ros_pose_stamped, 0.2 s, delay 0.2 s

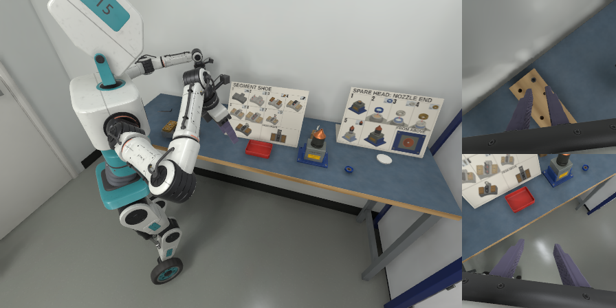R 384 -329 286, 42 0 -91, 0 -100 0, 64. L 620 364 100, 17 2 -99, 19 -98 1, 28. Base. Camera 44 -897 779, 39 64 -67, 85 -52 0
right_pose: {position: {x: 0.3836, y: -0.3294, z: 0.2859}, orientation: {x: 0.976, y: -0.001, z: 0.217, w: 0.001}}
right_gripper: {position: 0.0637}
left_pose: {position: {x: 0.6197, y: 0.3638, z: 0.0998}, orientation: {x: -0.992, y: -0.096, z: -0.084, w: 0.004}}
left_gripper: {position: 0.0276}
base: {forward: 0.0000, left: 0.0000, turn_left: 0.000}

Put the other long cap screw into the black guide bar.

right_pose: {position: {x: 0.3836, y: -0.3294, z: 0.2858}, orientation: {x: 0.976, y: -0.001, z: 0.216, w: 0.000}}
left_pose: {position: {x: 0.6414, y: 0.3792, z: 0.0841}, orientation: {x: -0.990, y: -0.095, z: -0.103, w: 0.009}}
base: {forward: -0.0001, left: 0.0000, turn_left: 0.000}
